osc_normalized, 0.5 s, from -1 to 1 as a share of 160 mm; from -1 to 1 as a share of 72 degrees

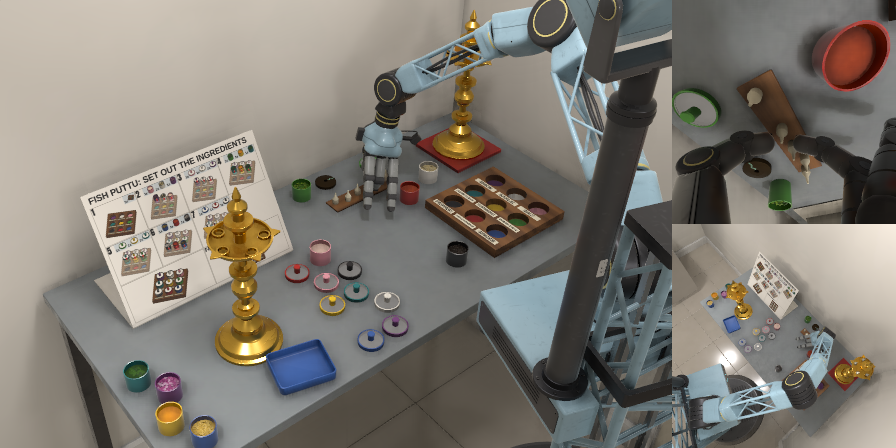R 818 207 33, 2 21 -98, -98 17 1, 21, tips 0 -24 158, 30 125 157, 0 21 160, -30 125 157. Base. Camera -792 842 1284, 74 -25 -63, -32 -95 0

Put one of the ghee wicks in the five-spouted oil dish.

[0.001, 0.000, -0.063, 0.000, 0.000, 0.000, 0.87, 0.000, 0.038, 0.005, 0.000, 0.000, 0.000, 0.000, -0.033, -0.001, 0.000, 0.000, 0.000, 0.000, 0.000, 0.000]
